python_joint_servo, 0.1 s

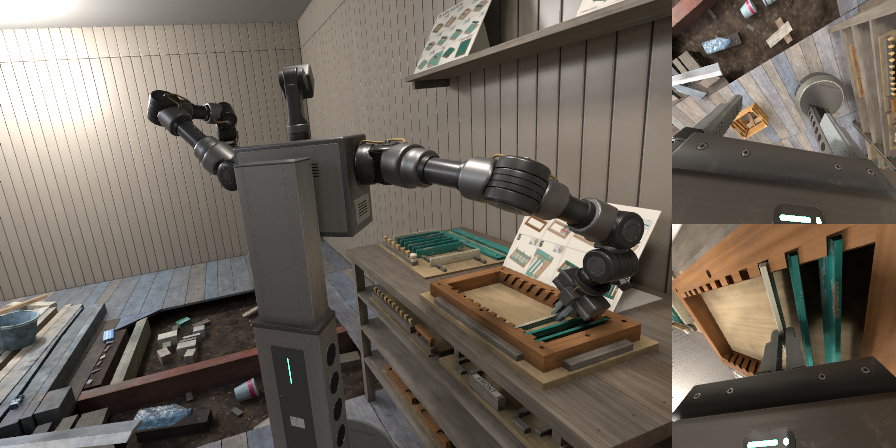R joints 96 129 -124 76 -62 38 -92, 40 -674 61, 43 37 -82, -62 -53 -57, 7. L joints 2 129 8 123 -73 37 130, 335 493 397, 0 0 -100, 0 -100 0, 110. Torso joints 815. Base. Camera -955 -550 560, 88 41 -24, 39 -91 -11
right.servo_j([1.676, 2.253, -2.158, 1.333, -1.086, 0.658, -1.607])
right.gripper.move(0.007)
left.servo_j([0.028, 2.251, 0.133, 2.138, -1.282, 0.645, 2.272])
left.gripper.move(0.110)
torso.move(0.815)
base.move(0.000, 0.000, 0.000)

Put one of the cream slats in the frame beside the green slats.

right.servo_j([1.701, 2.259, -2.170, 1.344, -1.083, 0.635, -1.599])
right.gripper.move(0.000)
left.servo_j([0.028, 2.252, 0.133, 2.136, -1.283, 0.646, 2.270])
